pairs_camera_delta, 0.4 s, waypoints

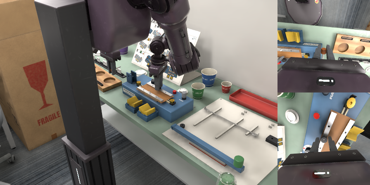R 96 -32 1362, 5 85 52, -43 49 -76, 30. L -132 -104 1408, 6 85 52, -64 -37 68, 17. Base. Camera 779, -6 -85 -52

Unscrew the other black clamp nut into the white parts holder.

R: position x=+0 y=+1 z=+0 rotation rx=+2.5 ry=+41.7 rz=+25.2 | L: position x=+0 y=+0 z=+0 rotation rx=+0.1 ry=+0.0 rz=+0.0 grip=-17 | base forward=+0 left=+0 turn_left=+0.0
